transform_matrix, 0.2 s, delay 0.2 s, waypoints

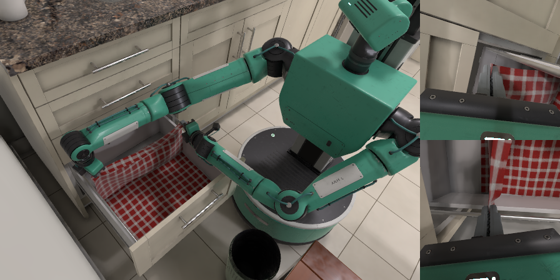R 743 -473 432, -13 -9 -99, -21 98 -6, 2. L 330 -451 440, -25 -92 -29, -8 32 -94, 2. Camera 911 163 1353, -51 -40 -76, -71 70 11
right matrix: -0.970 -0.206 -0.128 0.743 -0.196 0.977 -0.089 -0.473 0.143 -0.062 -0.988 0.432; gripper: 0.002
left matrix: -0.964 -0.082 -0.251 0.330 0.213 0.322 -0.922 -0.451 0.157 -0.943 -0.293 0.440; gripper: 0.002

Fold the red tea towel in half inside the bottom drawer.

right matrix: -0.987 -0.160 -0.018 0.741 -0.157 0.980 -0.123 -0.449 0.037 -0.119 -0.992 0.413; gripper: 0.000
left matrix: -0.952 -0.051 -0.301 0.330 0.255 0.410 -0.876 -0.429 0.168 -0.911 -0.377 0.425; gripper: 0.000
